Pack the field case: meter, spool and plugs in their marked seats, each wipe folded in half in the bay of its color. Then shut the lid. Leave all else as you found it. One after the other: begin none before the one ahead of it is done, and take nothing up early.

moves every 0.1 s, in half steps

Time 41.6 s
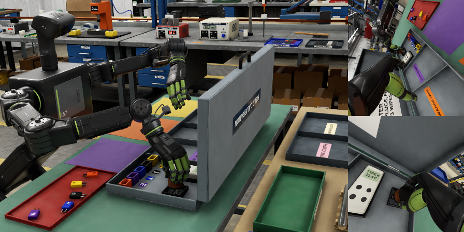C520 R493652540500600500581500441038t515521624i521574626m504573626r488567622l472569609e398615540 L503624632538591483543499590090t515506624i521401626m504400626r487400622l472400605e479601729

hold
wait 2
R497500502
R495504504
R494510502
R494512502
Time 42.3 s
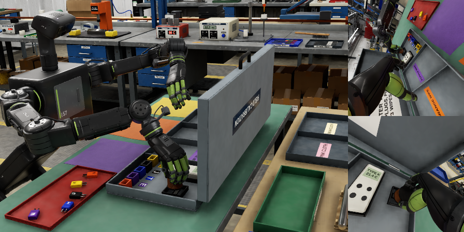C520 R492654540500600500581500441038t515521624i521574626m504573626r488567622l472569609e397615540 L503624632538591483543499590090t515506624i521401626m504400626r487400622l472400605e479601729

R497514502
R498514501
R498514501
R498512501
R498510501
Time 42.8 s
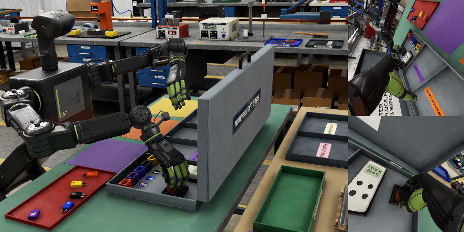C520 R492658540500600500581500441038t515521624i521574626m504573626r488567622l472569609e397617539 L503624632538591483543499590090t515506624i521401626m504400626r487400622l472400605e479601729

R498506501
R496502501
hold
R498502501
hold
Rt502516497i499489498m500494499
Rt501506499i500496499m500498499
Rt500499500i500501500m500501500r500501500l500501500
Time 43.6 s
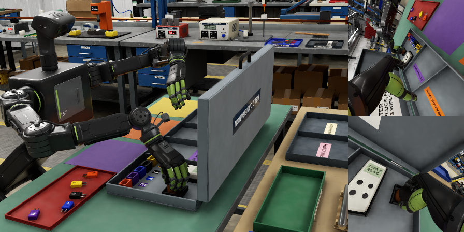C520 R492659540501600500581499441038t515520624i521574626m504573626r488567622l472569609e396618539 L503624632538591483543499590090t515506624i521401626m504400626r487400622l472400605e479601729

Rt500497500i500503500m500504500r500504500l500504500
R497502500t500497500i500504500m500504500r500505500l500505500
hold
Rt500494500i500506500m500505500r500510500l500510500
Rt500493500i500505500m500506500r500512500l500513500
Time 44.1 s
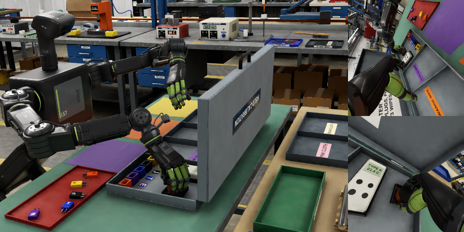C520 R492660540500600500581500441051t515514624i521581626m504579625r488576622l472578610e396618539 L503624632538591483543499590090t515506624i521401626m504400626r487400622l472400605e479601729

hold
hold
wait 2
Rt500495500i500505500m500505500r500505500l500504500
R498496501t500494500i500506500m500506500r500506500l501503500
R498494501l500504499
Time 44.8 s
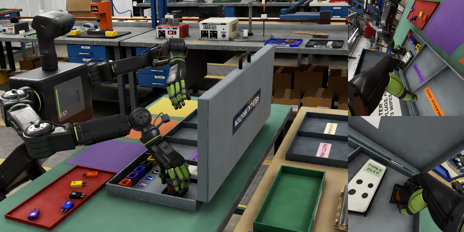C520 R492659540500600500581500441065t515507624i521587626m504587625r488587622l472590609e396618539 L503624632538591483543499590090t515506624i521401626m504400626r487400622l472400605e479601729

R498486501t500497500i500503500m500503500r500503500l500503499
R498478501t500496500i500503500m500504500r500504500l500504499
R498466501t500497500i500503500
R496456501t500496500i500504500m500504500r500504500l500504498
R491452502500502500500
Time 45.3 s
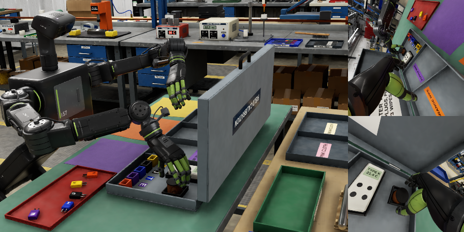C520 R492653540500600500581500441076t515502624i521592626m504592625r488593622l473594607e397615539 L503624632538591483543499590090t515506624i521401626m504400626r487400622l472400605e479601729

R484454500499506498500t500496500i500504500m500504500r500504500l500503499
R474460503499512496500
R461464505501518494500t500496500i500504500m500504500r500504500l500503499
R448466505499522493500
R438470506499526493500t500496500i500504500m500504500r500504500l500503498
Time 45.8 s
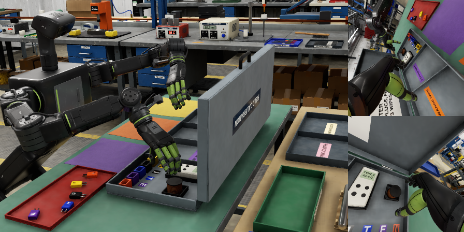C520 R484643541504600499572496431087t515496624i521598626m504598626r488598622l472598606e391611536 L503624632538591483543499590090t515506624i521401626m504400626r487400622l472400605e479601729

R432472508499530493500
R429472508499530493500t500496500i500504500m500505500r500504500l500504498
R429472508499530493500m500503500
R429472508498532491500t500496499i500503499m500504500r500504500l499506497
R429472508498532491500
